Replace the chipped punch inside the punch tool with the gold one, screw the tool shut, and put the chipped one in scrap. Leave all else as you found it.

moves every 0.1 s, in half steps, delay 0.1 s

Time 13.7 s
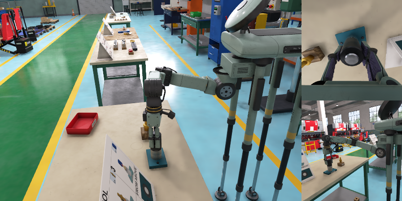C526 R499649457500600500510500400050e512608544

R501492502500374500500
R501492502500372500500
R501492502500380500500
R501492502500424500500
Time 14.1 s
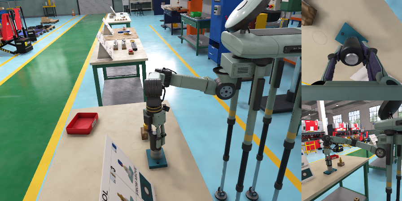C526 R499649457500600500583500444050e511611544

hold
hold
hold
R501494502500504500514
R501496502500516500510e503488501
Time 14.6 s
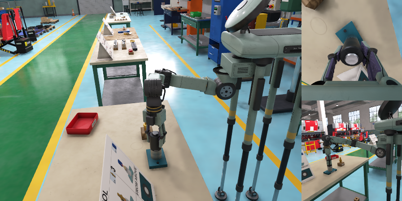C526 R499649457500600500590500456050e511612544

R501498502502556499500e510464506
R500504500502596499500
R500502500500618500500
R500500500500622500500
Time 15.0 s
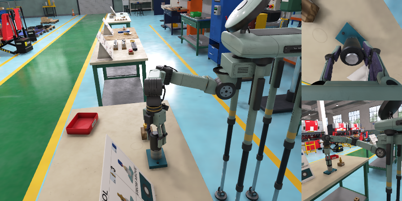C526 R499649457500600500560500420060e512605545

R500500500500626500500
R500500500500624500500e505484502
R500500500500624500500
R500500500498622501500
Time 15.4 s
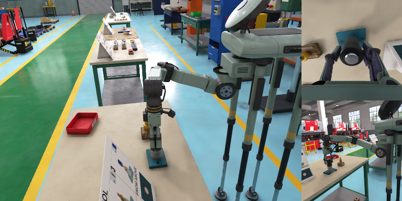C526 R499649457500600501476500403060e514601545

R500500500498622501500
R501500502500624500500
R500500500499622498500e504488500
R500498500499626498500e496510500
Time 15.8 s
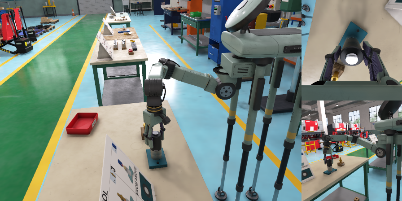C526 R499649457500600501410500456060e515597545

R498500501500624500500
R498500501500622500500e500498500
R500500500500624500500e498504501
R500500500500622500500
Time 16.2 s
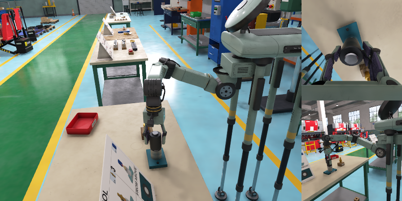C526 R499649457500600500409500541060e515598546

R500500500500626500500e498506501
R502498499500624500500
R500500500500626500500e502496499
R500500500500624500500e499502498
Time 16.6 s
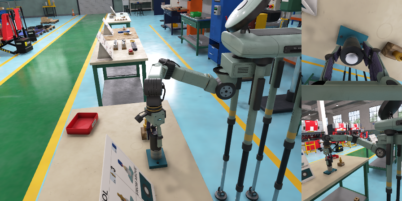C526 R499649457500600500474500596060e515598546

R500500500500624500500
R500500500500616500460e500498500
R500500500500574500460
R500500500500530500460
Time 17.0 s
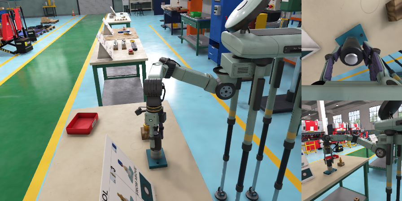C526 R499649457500600500554500584058e515598546

R500500500500504500460
R500500500500500500490
R500500500500500500490
R500500500500500500490
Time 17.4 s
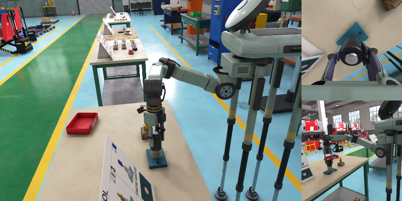C526 R499649457500600500558500581050e515598546

hold
R501500502500492500500
R501498502500450500500
R501496502500406500500
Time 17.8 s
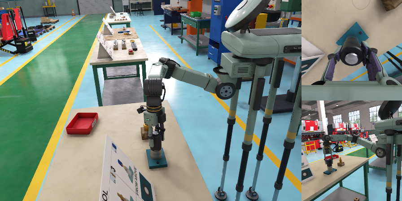C526 R499649457500600500554500584050e515598546

R500496500500380500500
R500496500500374500500
R500496500500374500500
R500496500500376500500e491528495
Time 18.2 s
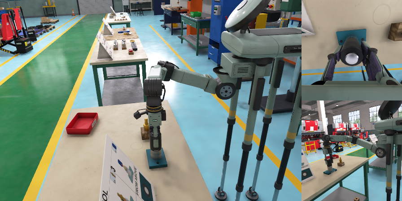C526 R499649457500600500475500597050e513603545

R500496500500374500500
R500496500500376500500
R500496500500374500500
R500496500500374500500
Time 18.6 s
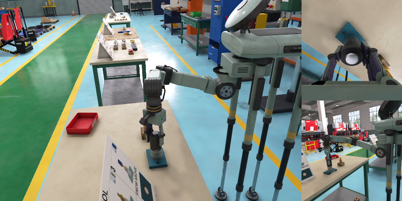C526 R499649457500600500409500542050e512608544

R500496500498374501500e502494504
R500496500498374501500
R500496500500376500500
R500496500500374500500e501498497
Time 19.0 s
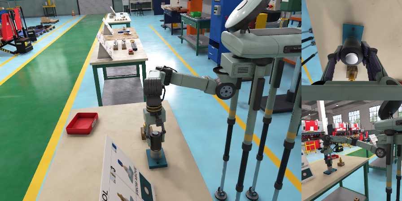C526 R499649457500600500410500455050e511609544

R500496500500376500500e504488503
R500496500500374500500
R500496500500376500500
R500496500500376500500e503492501
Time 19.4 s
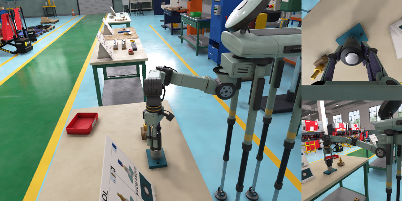C526 R499649457500600500477500403050e511609544

R500496500500374500500
R500496500500376500500
R500496500500376500500
R500496500500382500500
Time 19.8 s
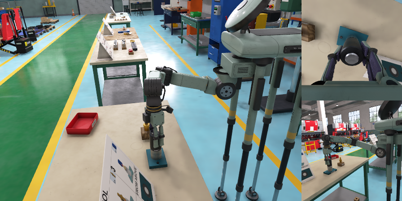C526 R499649457500600500562500421050e511610544

R500496500500424500500
hold
hold
R501496502500500500500
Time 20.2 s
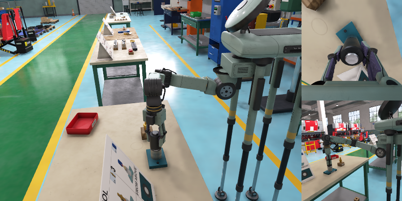C526 R499649457500600500590500455050e511611543

R501496502500500500514
R501498502500504500510
R501500502500514500500
R500502500500554500500
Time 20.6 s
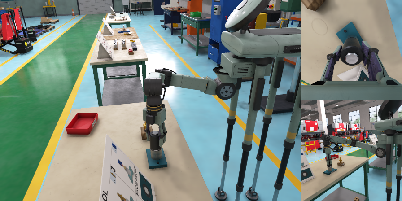C526 R499648457500600500588500452060e511611544

R499502498500596500500
R500500500500620500500
R500500500500624500500
R500500500500624500500
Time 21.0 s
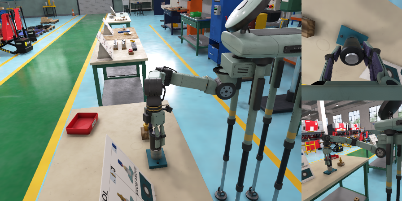C526 R499649457500600500531500405060e512608544

R500500500500624500500
R500500500498624501500
R500500500498622501500
R500500500499624498500
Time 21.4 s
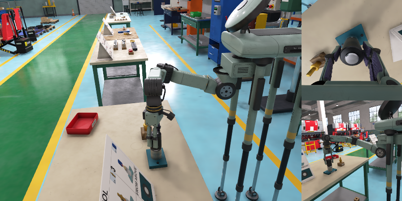C526 R499649457499600500447500415060e513603545

R500500500499624498500
R500500500500626500500
R501500502500626500500
R500498500500626500500e504490503
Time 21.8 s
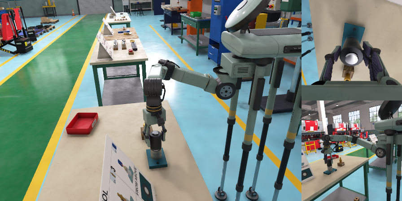C526 R499649457500600500401500487060e515598545

R500500500500624500500
R499500498500622500500e499504498
R500500500500622500500e500502500
R500500500500622500500e501498502
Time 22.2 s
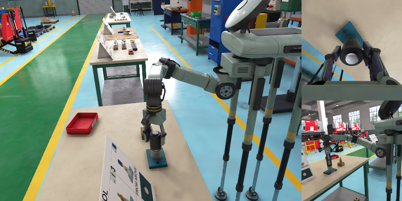C526 R499649457500600500427500568060e515598545

R500500500500626500500e498502501
R500500500500626500500
R500500500500624500500e498508501
R500498500500626500500
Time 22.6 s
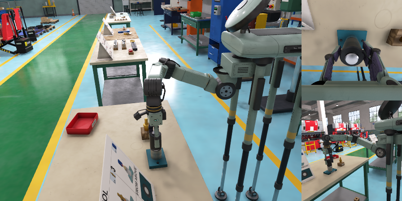C526 R499649457500600500506500600060e515598545

R500500500500616500460e503494501
R498500501500574500460
R500500500500530500460
R500500500500506500460
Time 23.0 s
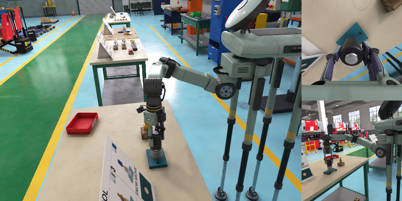C526 R499649457500600500558500582051e516597546

R501500502500500500460
R501500502500498500490
R501500502500500500490
R500500500500500500490
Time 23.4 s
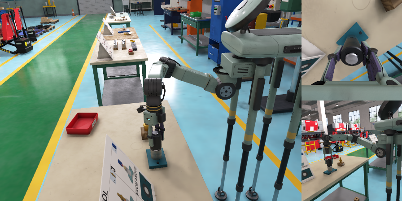C526 R499649457500600500558500581050e516597546

R500500500500492500500
R501498502500450500500
R501496502500404500500
R501496502500380500500
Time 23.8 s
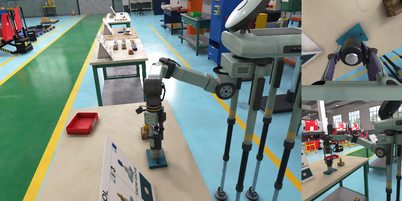C526 R499648457500600500529500596050e515599546

R501496502500374500500
R501496502500374500500
R501496502500372500500
R501496502500374500500
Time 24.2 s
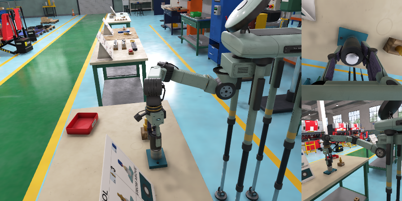C526 R499648457500600500444500583050e513604545

R501496502500376500500
R501496502500376500500
R499496503500376500500
R499496503500376500500e499504498
